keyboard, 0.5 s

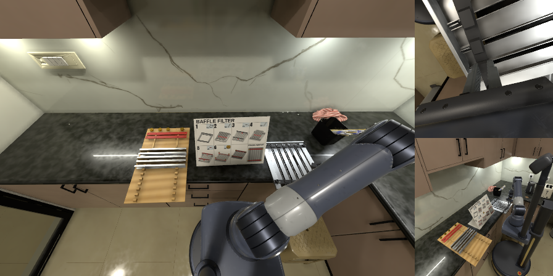R 605 755 289, 0 100 0, 2 0 100, 15. Base. Head 0 52. Camera 787, 0 78 62, 100 0 0

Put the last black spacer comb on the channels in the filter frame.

> d1 r27 x15
